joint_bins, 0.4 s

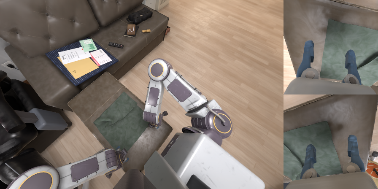R joints 98 14 46 139 53 24 -66, 179 -137 103, -1 0 -100, -100 0 1, 72. L joints 110 4 33 137 34 20 -72, 198 139 103, -1 0 -100, 100 -7 -1, 71. Torso joints 397. Base. Camera 198 -41 794, 24 -27 -93, -74 -68 0

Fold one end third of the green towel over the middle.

128 128 128 128 128 128 128 255 136 126 117 63 111 68 27 208 128 128 128 128
